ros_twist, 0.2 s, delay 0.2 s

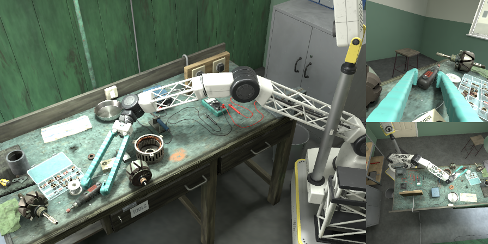R -546 1167 31, -94 15 -32, 13 99 7, 59. Camera -1453 581 1199, 75 17 -64, 20 -98 -3

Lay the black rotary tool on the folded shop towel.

twist: {linear: {x: 0.002, y: 0.009, z: -0.001}, angular: {x: 0.00, y: 0.02, z: 0.00}}
gripper: {position: 0.019}
